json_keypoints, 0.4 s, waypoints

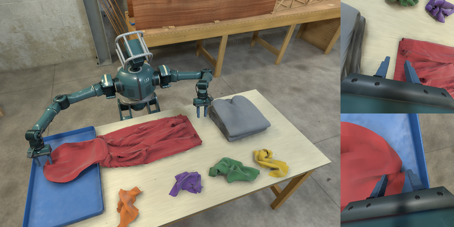R 461 -669 845, 25 -6 -97, 0 -100 7, 55. L 474 351 961, 41 -11 -90, -2 -99 11, 40. Base. Camera 1340 -149 1938, -68 22 -70, 30 95 0
{"right": {"points": [430.9, -661.2, 960.7, 460.8, -631.3, 842.3, 460.9, -706.2, 847.2]}, "left": {"points": [424.5, 363.9, 1069.4, 473.6, 321.0, 964.2, 474.5, 380.6, 957.5]}, "base": [0.0, 0.0, 0.000]}

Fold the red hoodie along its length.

{"right": {"points": [429.5, -660.8, 940.5, 459.8, -631.2, 822.1, 459.8, -706.1, 827.1]}, "left": {"points": [424.5, 363.8, 1069.3, 473.6, 321.1, 964.2, 474.6, 380.6, 957.5]}, "base": [0.1, -0.4, 0.000]}
